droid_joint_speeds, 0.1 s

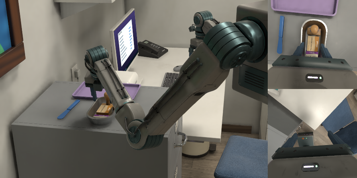R joints 48 0 68 0 -116 0, 724 -239 84, 0 0 -100, 0 -100 0, 110. L joints 30 20 94 32 -108 -38, 646 335 76, 25 -20 -95, -70 -71 -3, 57. Torso joints 919. Camera -790 1085 793, 78 -49 -39, -54 -84 -3

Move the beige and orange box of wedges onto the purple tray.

[-0.01, 0.00, 0.02, 0.00, -0.01, 0.00, 0.00, -0.06, -0.04, -0.11, -0.07, 0.10, -0.07, 0.48, 0.000]
